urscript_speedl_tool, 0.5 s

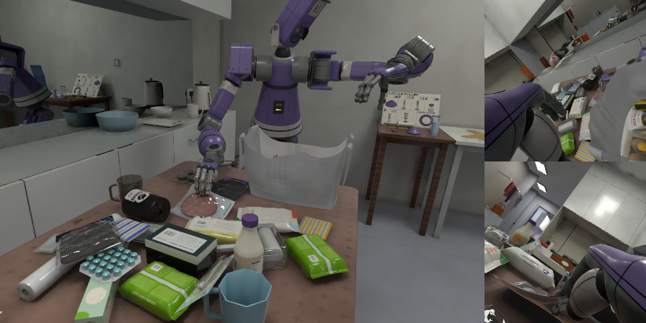R -107 412 914, -9 73 -68, -10 -68 -72, 1, tips 18 33 126, 21 51 126, 4 48 125, -12 52 121. L 412 100 960, -24 97 -10, 89 26 37, 83, tips 15 2 125, 21 -96 125, 3 -96 125, -13 -96 122. Base. Camera 465, 1 31 95, 100 -4 0

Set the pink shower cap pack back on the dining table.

speedl(in_tool([0.021, -0.001, 0.001, 0.00, 0.00, 0.00]), a=5) # right
rq_move(247) # right
set_thumb([-0.002, -0.026, 0.004]) # right
set_index([0.001, 0.028, 0.005]) # right
set_middle([-0.001, 0.027, 0.005]) # right
set_ring([-0.002, 0.023, 0.002]) # right
speedl(in_tool([0.000, 0.000, 0.000, 0.00, 0.00, 0.00]), a=5) # left
rq_move(34) # left
set_thumb([0.000, 0.000, 0.000]) # left
set_index([0.000, 0.000, 0.000]) # left
set_middle([0.000, 0.000, 0.000]) # left
set_ring([0.000, 0.000, 0.000]) # left
set_base([0.000, 0.000, 0.000])
